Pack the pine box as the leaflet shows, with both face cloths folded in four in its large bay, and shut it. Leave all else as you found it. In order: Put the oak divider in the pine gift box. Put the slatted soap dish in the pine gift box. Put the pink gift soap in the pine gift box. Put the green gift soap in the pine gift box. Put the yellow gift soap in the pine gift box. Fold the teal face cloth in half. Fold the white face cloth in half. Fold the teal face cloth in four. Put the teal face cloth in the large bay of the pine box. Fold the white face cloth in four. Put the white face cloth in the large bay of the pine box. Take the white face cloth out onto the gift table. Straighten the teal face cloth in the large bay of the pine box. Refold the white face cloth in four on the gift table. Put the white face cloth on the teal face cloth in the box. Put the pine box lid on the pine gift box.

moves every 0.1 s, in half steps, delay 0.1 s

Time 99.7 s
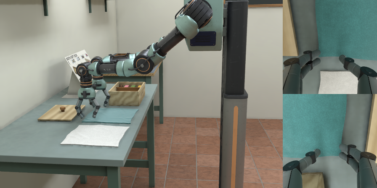C514 R437630724501600500401501514043t500469646i512530646m488529647e516560726 L428630672500600500599500485043t500531645i512470647m488470647e503559646

R507506500 L504504509
R507506500 L503502508
R506504501 L502500503
hold
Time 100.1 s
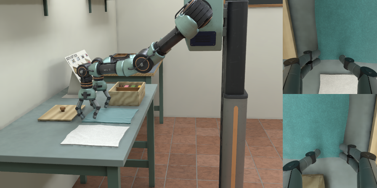C514 R438631724501600500401501514043t500469646i512530646m488529647e516560726 L429631674500600500599500485043t500531645i512470647m488470647e502558646

L503498500
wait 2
L504498499
R503500500 L504500499
R503502500 L504504499
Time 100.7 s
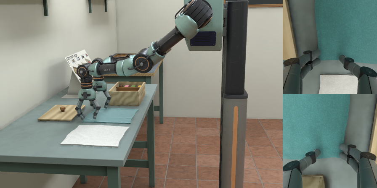C514 R438632724501600500401501514043t500469646i512530646m488529647e516560726 L429631674500600500599500485043t500531645i512470647m488470647e502557646

R503504500 L502504499
R503504498 L502504499
R503504498 L503504498
R503504500 L504504499
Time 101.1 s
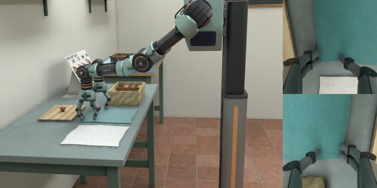C514 R438633724501600500401501514043t500469646i512530646m488529647e516560726 L429633674500600500599500485043t500531645i512470647m488470647e502557646

R503504500 L504504499
R504504499 L503502500
R504504499m500501500 L502504499
L502506499
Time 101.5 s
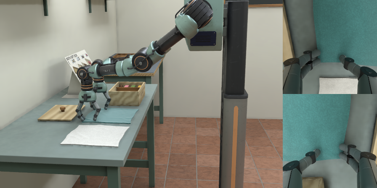C514 R438634724500600500401500514043t500469646i512529646m488529647e516560726 L429634674500600500599500485043t500531645i512470647m488470647e501556646

R504506499
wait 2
Ri500501501m500502501
L504506499
hold
Li500499501m500499501
Ri500502501
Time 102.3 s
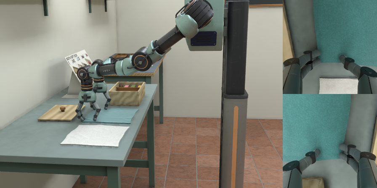C514 R438634724500600500401500514043t500469646i512529647m488529647e515559726 L429634674500600500599500485043t500531645i512471647m488471647e500555646

Ri500501500m500501500
Rt500506499i500496499m500496499 Lt500493499i500505499m500505499
Rt500511497i500492498m500492498 L504504499t500486497i500510498m500510498
Rt500514496i500489498m500490498 Lt500483495i500513497m500513497
Rt500514496i500488498m500489498 L506504498t500484495i500513497m500513497
Rt500511497i500490498m500490498 Lt500492498i500508499m500508499
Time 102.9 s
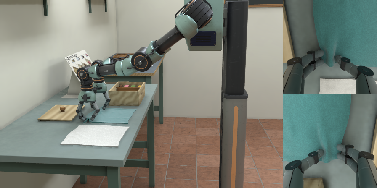C514 R437634724500600500401500514025t500480643i512522645m488522645e515559726 L428635674500600500599500485020t500517642i512480644m488481644e500556646

Rt500505500i500494500m500494500 L506502498t500499501i500503500m500503500
R507504500t500500502i500498501m500498501 Lt500503503i500500502m500499502
Rt500497503i500501502 L504502499t500504503i500498502
Rm500501502 L504504499t500504503m500498502
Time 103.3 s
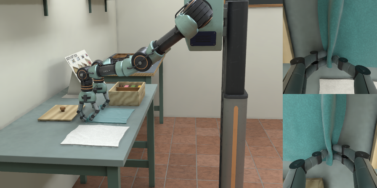C514 R438634724500600500401500514011t500487642i512515644m488515644e515560726 L428635674500600500599500485011t500514642i512485644m488486644e501556646

R506506501t500497502
L506506498
Rt500497501i500502501m500502501 Li500498502
Rt500496501i500503501m500503501 Lt500505502i500496502m500496502
Rt500493502i500506502m500506502 Lt500507502i500494502m500494502
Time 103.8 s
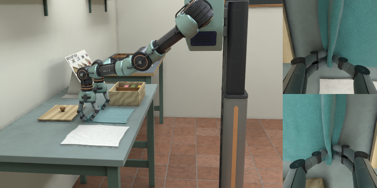C514 R438634724500600500401500514013t500485644i512515645m488515645e515559726 L428635674500600501599500485012t500514643i512485645m488486645e500555646

R504506499t500492502i500508502m500508502 L506506498t500509502i500492502m500492502
Rt500492502i500508502m500508502 Lt500509502i500492502m500492502
Rt500492502i500508502m500508502 L503506498t500508501i500492501m500492501
Ri500507502m500508502 Lt500507501i500493501m500493501
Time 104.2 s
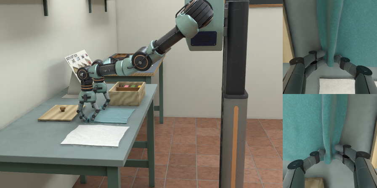C514 R438634724500600500401500514022t500480645i512519646m488518646e515559726 L429634674500600501599500485022t500520645i512481646m488481646e500555646

R506506501t500494501i500507501m500508501 Lt500506501i500493501m500493501
R506506501t500498501i500503501m500503501 L506506498t500501501i500499501m500499501
Rt500505499i500497500m500496500 Lt500494499i500504499m500504499
Rt500512496i500491498m500490498 Lt500486496i500511497m500511497
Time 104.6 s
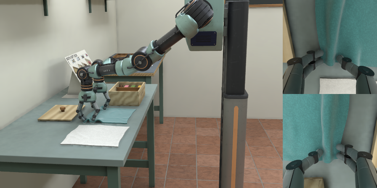C514 R438634724500600500401500514029t500476645i512522646m488522646e515559726 L428634674500600501599500485029t500523645i512477646m488477646e500555646

R504506499t500519493i500486496m500485496 Lt500480492i500516495m500516495
Rt500518493i500486495m500485495 Lt500483493i500514496m500514496
Ri500489497 Lt500489496i500510498m500510498
Rt500504500i500495500m500495500 Lt500495500i500505500m500505500
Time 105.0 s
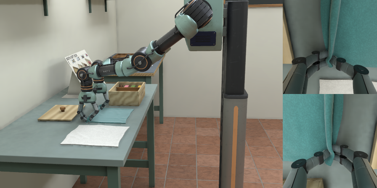C514 R437635724500600500401500514001t500492640i512510643m488510643e515559726 L428635674500600500599500485001t500508640i512490642m488490643e500556646

R506502501t500500502i500499501m500498501 L506502498t500499501i500502501m500502501
R506504501t500498502i500500501m500500501 Lt500500502i500501501m500501501
Rt500498502i500501501m500500501 Lt500502502i500500501m500500501
Rt500497502m500501501 L505506496t500503502i500499501
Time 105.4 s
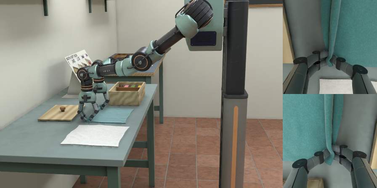C514 R438634724500600500401500514002t500491642i512510644m488510644e515559726 L428635674500600500599500485002t500509642i512490644m488490644e500556646

Rt500496502i500502501m500502501 Li500499501m500499501
R504508499i500502502m500502501 Lt500503501
Rt500496502i500503502 L506506498t500504502i500498502m500498502
R506506501t500495502i500505502m500504502 Lt500505502i500496502m500496502
Rt500500501i500501501m500501501 Lt500500501i500499501m500499501
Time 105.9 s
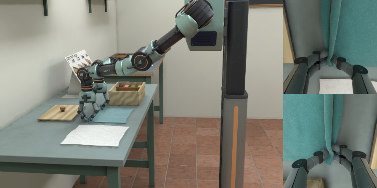C514 R438634724500600500401500514004t500489643i512510645m488510645e515559726 L428635674500600501599501485004t500511643i512490645m488490645e500555646

Rt500505498i500497499m500497499 Lt500496499i500502499m500503499
R503506500t500508497i500495498m500495498 Lt500494498i500504499m500504499
Rt500509496i500494498m500493498 L503506498t500492497i500505498m500505498
Rt500514494i500490496m500489496 Lt500487494i500510496m500510496
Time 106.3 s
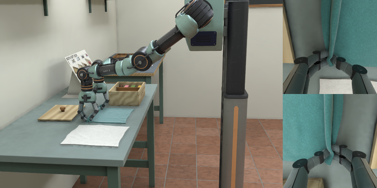C514 R438634724500600500401500514001t500491643i512510644m488509644e515559726 L428635674500600501599500485002t500509643i512491645m488491645e500555646

Rt500514493i500489496m500489496 L506504498t500485492i500511495m500512495
Rm500489495 Li500512495
Rt500514493i500489496m500488495
L506506498
Li500511496
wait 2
R506506501
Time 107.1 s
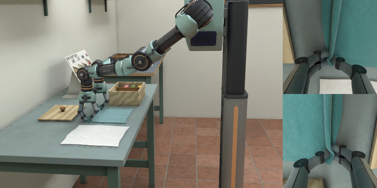C514 R437634724500600500401500514000t500493642i512509644m488509644e515559726 L428635674500600501599500485000t500508643i512492644m488491644e500555646

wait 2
R507498500499500498500 L508498497
R512490499497500500500 L509490498502498499500
R513482497496498501500 L512482499504498499500
R515472496494498502500i500489495 L515472496506500498500t500485493
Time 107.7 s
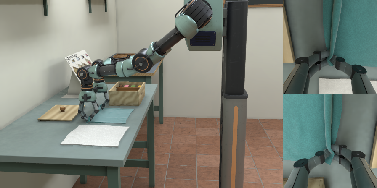C514 R439633724500600499401501514000t500493643i512509644m488509644e517561726 L429634674500600501599500486000t500508643i512492644m488491644e502557646

R516468495491500502500 L516470495509500498500
R516472498490500503500m500488495 L516472495510500497500i500511495
R516474501488500501500 L519474495513500497500i500512495m500512495
R517476499488500501500 L519474495513500497500t500485492m500513495
